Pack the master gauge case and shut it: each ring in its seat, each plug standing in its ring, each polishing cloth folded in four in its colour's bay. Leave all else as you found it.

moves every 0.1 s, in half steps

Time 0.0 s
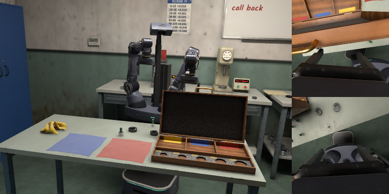C514 R500569689500600500409500541110e475523762 L571591637500600500409500542110e586527713

R499498502 L499498502
R494496493498498500500
R484492477492496502500
R471486454486492503500
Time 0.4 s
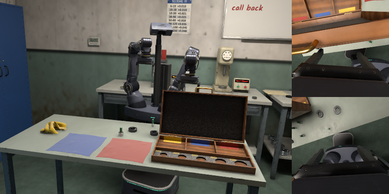C514 R498568686499600497408501540110e476523761 L571591637500600500409500542110e586527713

R458478436482488504500
R453474425481488505500
R455474420479488505500
R455478420479486505500
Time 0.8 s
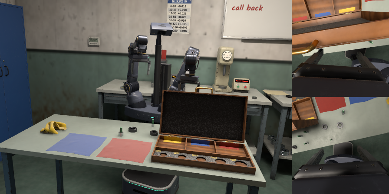C514 R489563669497599483405502531110e476524755 L571591637500600500409500542110e586527713

R451478423479486505500
R454476427479486505500
R456474426479488505500
R457476424479486507500
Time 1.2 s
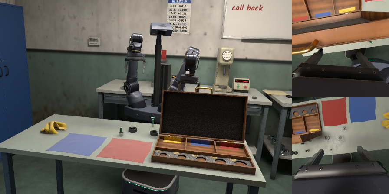C514 R479558653496595469402503521110e475526747 L571591637500600500409500542110e586527713

R459476421479486505500
R459476423479486505500
R455474420479488505500
R459478432481490505500
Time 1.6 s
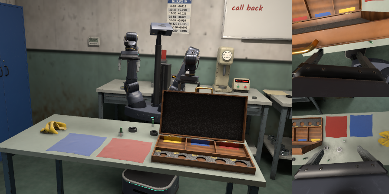C514 R471554636496590456401501511110e473529736 L571591637500600500409500542110e586527713

R470484450484492504500
R481488470490494502500
hold
hold
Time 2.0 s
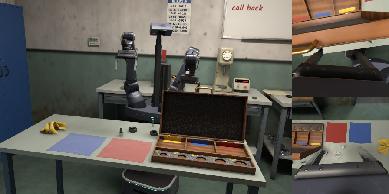C514 R467552630496587451400500508110e471532731 L571591637500600500409500542110e587527713

R499498504498500500500
hold
hold
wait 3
R497498507
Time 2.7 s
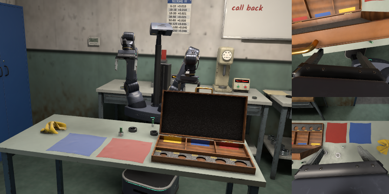C514 R467552630496587450400500508110e471531732 L571591637500600500409500542110e586527713

hold
hold
hold
R499496504e508500498 L499496504
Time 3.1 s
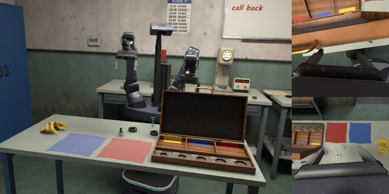C514 R467552631496587450400500508110e471531732 L571591637500600500409500542110e586527713

R499488504e508492498 L499488504e500490500
R501472504e503476497 L499472504e500474500
R499456502e499462496 L499456502e500460498
R499446502e501458494 L499446502e500454498
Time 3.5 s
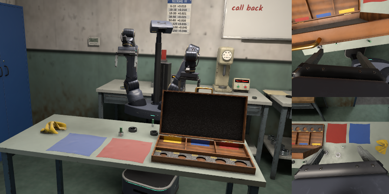C514 R467545631496587450400500508110e472527732 L571584637500600500409500542110e587523714

R499446502e500460492 L500446502e500456498
R499448504e499460494 L500448502e500456498
R499458504e500458498 L499456504e500458498
R499458504e500458500 L497458505e500458498
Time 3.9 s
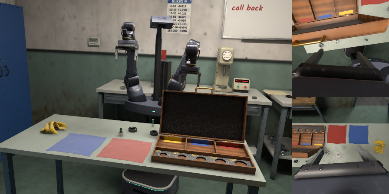C514 R467535631496587450400500508110e472518731 L571574637500600500409500542110e587514714

R499458502e500458500 L499458502e500458498
R499462502e500456502 L499462502e500458498
R499476502e499460506 L499476502e500464498
R499490504
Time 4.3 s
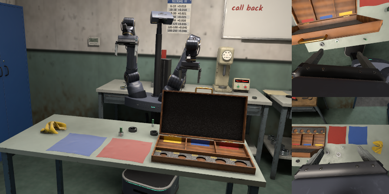C514 R467529631496587450400500508110e472509732 L571568637500600500409500542110e587505713

hold
hold
hold
L499496504
L491500506
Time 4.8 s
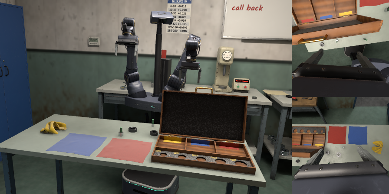C514 R467529631496587450400500508110e472509732 L571568637500600500409500542110e587505713

L474506510498500500500
L451514518496500501497
L430524527493502504500
L417530530493502504495
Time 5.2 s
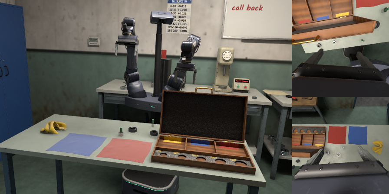C514 R467529631496587450400500508110e472509732 L562572640499600497409500542110e587505715

L413532531493502504505
L411532531493502504507
L413530531493502504500
L415530530493500504505
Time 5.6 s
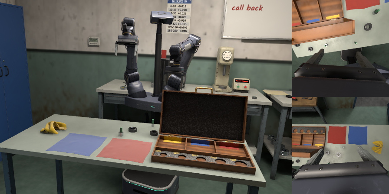C514 R467529631496587450400500508110e472509732 L544579646497600492410501543105e587505715

L414534526493500504500
L413538523493502504490
L414538520493502504500
L418540517493502506500
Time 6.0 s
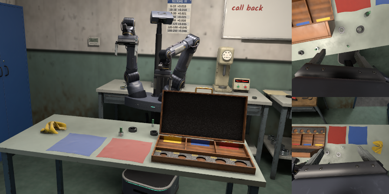C514 R467529631496587450400500508110e472509732 L526587650495599487410501544095e583505709

L419542513493504506500
L418546509495504503500
L418550503495502503500
L418554501493502504496
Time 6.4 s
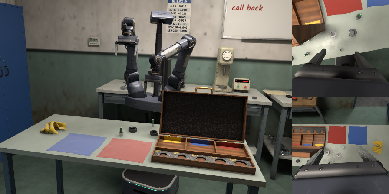C514 R467529631496587450400500508110e472509732 L509596651492598484411500545095e574506699

L421556498493504504500
L421558498493504504494
L423558498493502504504
L430552500495502503500
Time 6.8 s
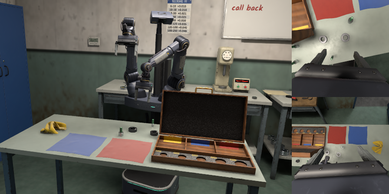C514 R467529631496587450400500508110e472509732 L493609651490597479412501547089e559509689

L445538501495502503500
L465522500497502503500
L484508500
L496500501499500502503
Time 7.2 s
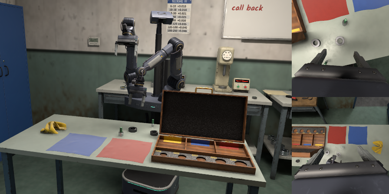C514 R467529631496587450400500508110e472509732 L484615650488597477412500548089e551512686

L500498502
L501498504500500500496
L500498502
hold
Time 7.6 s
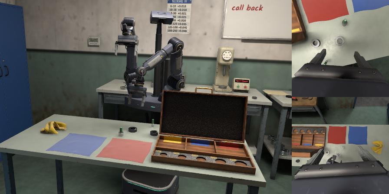C514 R467529631496587450400500508110e472509732 L484615650488597477412500548092e551512686

L500498502500500500506
hold
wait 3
L501498504
hold
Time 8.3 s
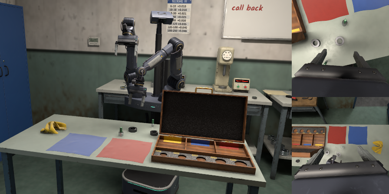C514 R467529631496587450400500508110e472509732 L484615650488597477412500548088e551512686

hold
hold
L497518497500500500503
L496540491500500500496
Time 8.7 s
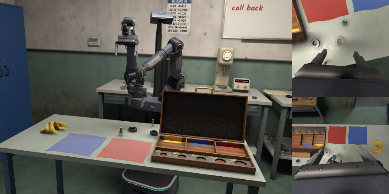C514 R467529631496587450400500508110e472509732 L484617650488597477412500548088e551512685

L494566483
L493578479498500500493
L492588481
L492588483
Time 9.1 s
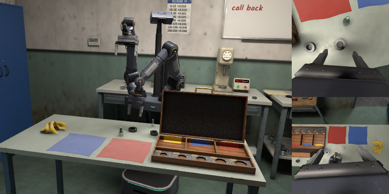C514 R467529631496587450400500508110e472509732 L482634646488597477412500548081e541519679

L495570487
L498550490
L499526496
L500508500500502500503
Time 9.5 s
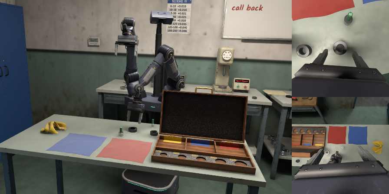C514 R467529631496587450400500508110e472509732 L482643643488596477412500548081e534524675

hold
L500498502500500500500
L500498502
L500498502500500500496
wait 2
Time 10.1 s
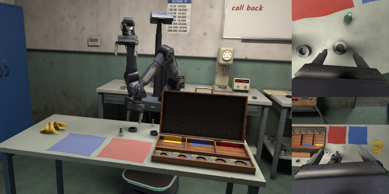C514 R467529631496587450400500508110e472509732 L482643644488597477413500549084e534525675

L500506500500500500506
L500516500
L499530496
L497536495
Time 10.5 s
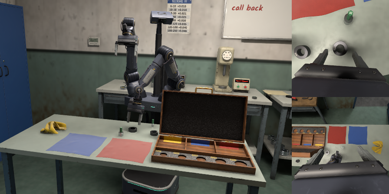C514 R467529631496587450400500508110e472509732 L482646643488597477413500549080e532526674

L496540493
L496538493
L497530497
L498522499
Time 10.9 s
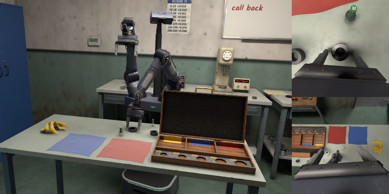C514 R467529631496587450400500508110e472509732 L481654641488597477413500549080e527532672

hold
L500504500
hold
hold
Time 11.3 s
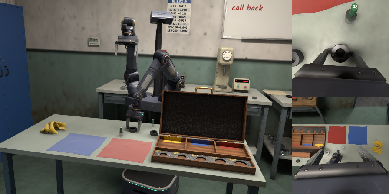C514 R467529631496587450400500508110e472509732 L481656641488597477413500549080e526533671

L500498502500498500460
L500498502500498500460
L500498502500500500460
hold
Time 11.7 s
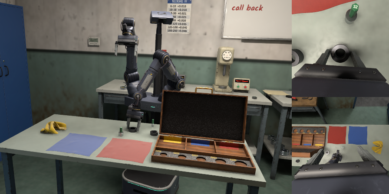C514 R467529631496587450400500508110e472509732 L480656641488597477412500548062e526533671

L500498502500500500460
L500498502500500500490
L500498502498500500490
L500498502498500500490
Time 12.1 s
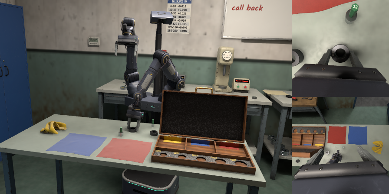C514 R467529631496587450400500508110e472509732 L481656641488596477412500548060e526533671

L500498502500500500500
hold
hold
hold
hold
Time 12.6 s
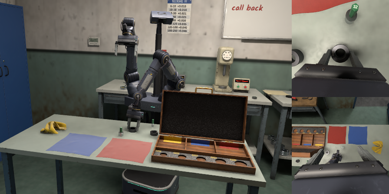C514 R467529631496587450400500508110e472509732 L481656641488597477412500548060e526533671

L501484504
L501468506
L499446506
L504432507
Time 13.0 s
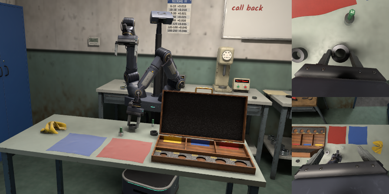C514 R467529631496587450400500508110e472509732 L481649642488597477412500548060e529529673

L509426510
L517424510
L524426513
L532428515
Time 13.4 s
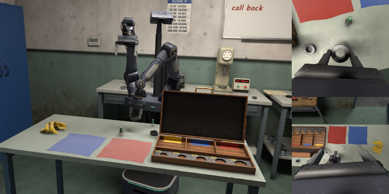C514 R467529631496587450400500508110e472509732 L484634644488597477412500548060e539520677

L541428517
L548426520500498500500
L553422523
L555420524
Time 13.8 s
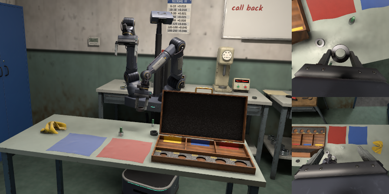C514 R467529631496587450400500508110e472509732 L494618648487596477412500547060e554512685

L555420526
L557420526500498500500
L555424526
L557426524
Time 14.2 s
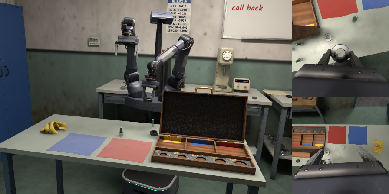C514 R467529631496587450400500508110e472509732 L506603653488596477412500547060e570506698

L558426519
L559428513500498500500
L561430504
L564434493500496500500
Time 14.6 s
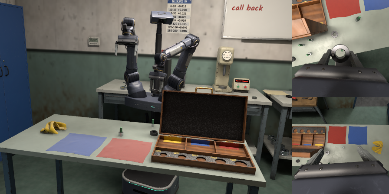C514 R467529631496587450400500508110e472509732 L519588654488596477411500546060e583504711

L568438484500494498500
L570438475500492498500
L571442471500494500500
L572446467500494500500
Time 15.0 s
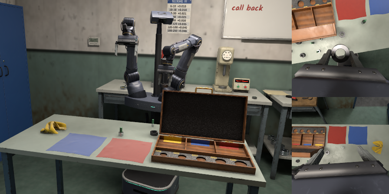C514 R467529631496587450400500508110e472509732 L533577649489597477409500542060e590505720

L572446465500494500500
L571444463500492498500
L573444462498492499500
L575444462498494500500
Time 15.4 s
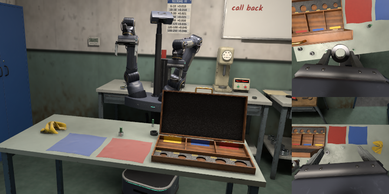C514 R467529631496587450400500508110e472509732 L547567642490597476407500538060e591505723

L574446464500494500500
L571446463500494500500
L559456470500494498500
L543468482
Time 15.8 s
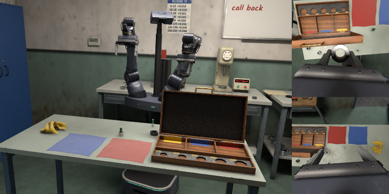C514 R467529630496587450400500508110e472509732 L562557634491597476406500534060e590505722

L521482493
L504490501498498500500
L497496503
hold
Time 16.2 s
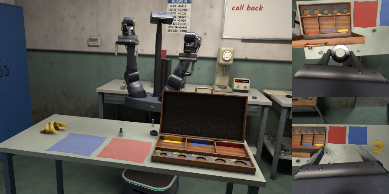C514 R467529631496587450400500508110e472509732 L564555633491597475406500533060e590505722

hold
B500506503
B499516507
B498529512
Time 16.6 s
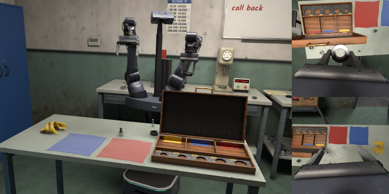C514 R471529629497587450400500506110e475509731 L568555632492597475405500532060e593505722

B497540517
B496549522
B496557525
B495563527
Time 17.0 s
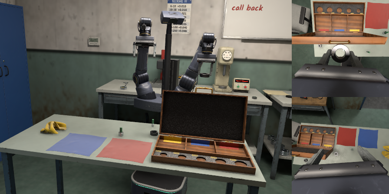C514 R501529619500587450400500500110e495509722 L597555628493597475403500526060e613505720

B494568529
B494569530
B495569530
B495566529
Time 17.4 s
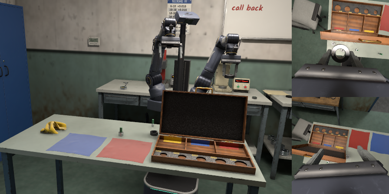C514 R541529608504587450400500491110e525509711 L636555626495597474402500517060e643505718

L497496503 B495561527
B495552523
B496545520
B498534515
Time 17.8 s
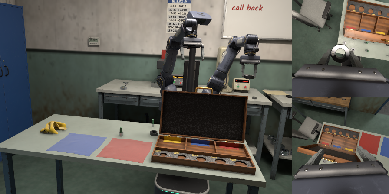C514 R570529603507587451401500485110e550508704 L664555627497596474401500511060e668505720

B499522510
B500510505
hold
hold
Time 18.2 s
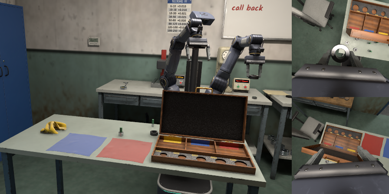C514 R575529602508587451401500484110e556508702 L669555627498597474400500510060e674505720

hold
hold
hold
hold
